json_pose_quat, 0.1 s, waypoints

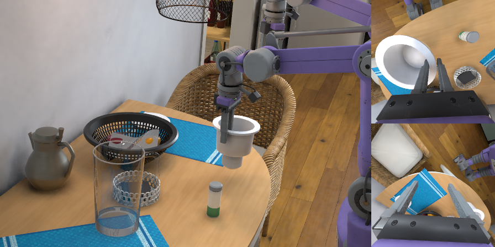R 351 -369 1045, 0 0 -100, -68 73 0, 80. L 368 35 923, -1 -6 -100, 17 98 -6, 19. Camera -39 1622 1680, 29 -87 -41, -94 -35 7
{"right": {"position": [0.351, -0.369, 1.045], "rotation": [0.001, 0.368, -0.930, 0.000], "gripper": 0.080}, "left": {"position": [0.368, 0.035, 0.923], "rotation": [0.002, -0.084, -0.996, 0.028], "gripper": 0.019}}

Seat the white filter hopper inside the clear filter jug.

{"right": {"position": [0.350, -0.369, 1.045]}, "left": {"position": [0.361, 0.060, 0.944], "rotation": [0.000, -0.022, -0.999, 0.032], "gripper": 0.013}}
